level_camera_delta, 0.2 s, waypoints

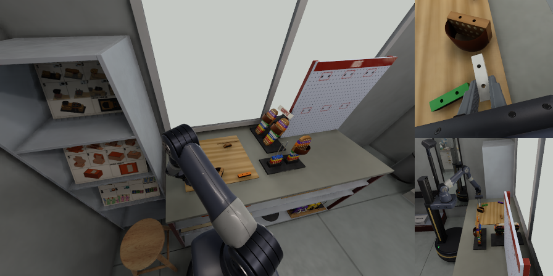R -48 790 461, 59 79 17, 29 0 -96, 19. Base. Head -12 43. Camera 843, 0 68 73, 100 0 0

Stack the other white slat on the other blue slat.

R501473501500500500490
